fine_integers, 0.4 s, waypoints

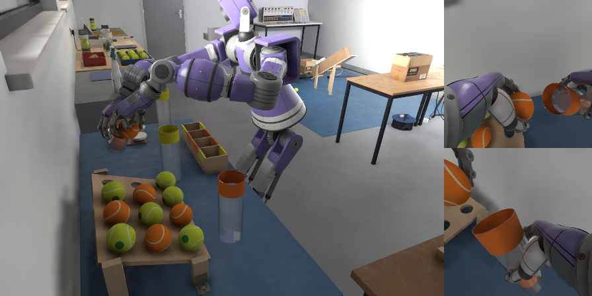R 643 102 188, -2 16 -99, 99 16 0, 68, tips 15 4 124, 24 87 125, 6 87 125, -10 43 56. L 618 261 273, 6 -31 -95, -98 -18 0, 58, tips 15 -11 124, 24 -84 125, 6 -84 125, -10 -43 56. Base. Camera 699 1194 668, -35 -81 -46, -92 39 0
64342,10232,18795,-19579,-22944,-1568,6759,1525,439,12434,2374,8670,12507,637,8727,12531,-1019,4276,5590,61782,26083,27276,22385,-18649,3722,5830,1470,-1080,12448,2410,-8420,12545,641,-8401,12539,-1012,-4279,5601,0,0,0

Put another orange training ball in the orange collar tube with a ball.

64327,10230,18847,-19583,-22948,-1560,5280,1760,3549,12135,2231,7060,12408,546,7242,12239,-1017,4280,5584,62280,20838,28763,21523,-17678,5353,4206,1663,-3361,12152,2308,-7318,12497,641,-7209,12347,-1008,-4207,5641,-2,-3,0
